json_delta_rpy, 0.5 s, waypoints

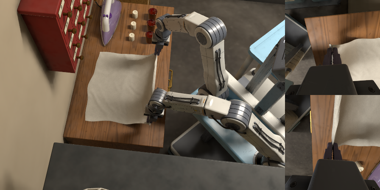R 289 -549 97, 6 -6 -100, 71 -70 8, 3. L 553 -288 97, 8 -8 -99, 70 -71 11, 3. Camera 926 70 1440, -29 -32 -90, -78 63 2

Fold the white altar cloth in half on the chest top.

{"right": {"position": {"x": 6.2, "y": 3.4, "z": 73.0}, "rotation": {"roll": -2.4, "pitch": -2.7, "yaw": 0.0}, "grip": 0.00}, "left": {"position": {"x": 4.7, "y": 1.5, "z": 72.9}, "rotation": {"roll": -4.1, "pitch": -4.0, "yaw": 0.2}, "grip": 0.00}}
